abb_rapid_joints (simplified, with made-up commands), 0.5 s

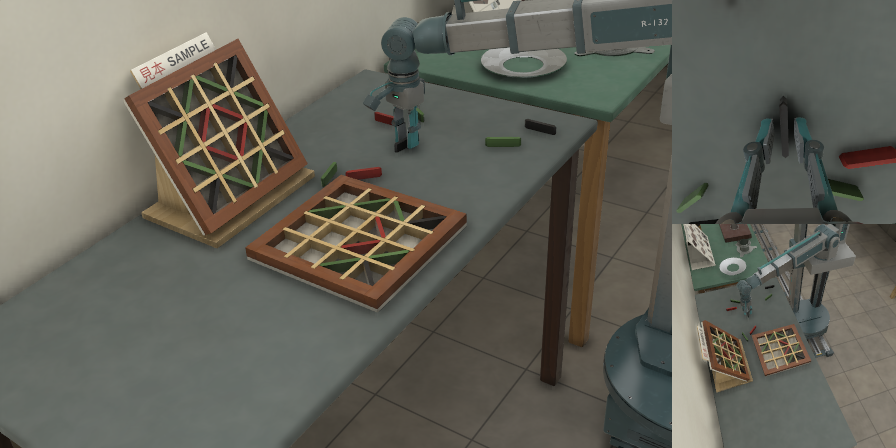R joints 73 81 103 104 0 -81 -61, 248 -628 21, 0 0 -100, -20 -98 0, 24. Torso joints 646. Camera 1592 309 910, -63 -54 -56, -61 79 -9
MoveAbsJ [72.6,81.2,103.1,104.0,0.2,-81.4,-61.3], v10, fine, tool0;
g_MoveTo 23.9;
Set_torso [646.3];

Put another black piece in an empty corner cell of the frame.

MoveAbsJ [72.5,81.2,102.5,103.4,-0.1,-81.0,-61.2], v10, fine, tool0;
g_MoveTo 0.0;
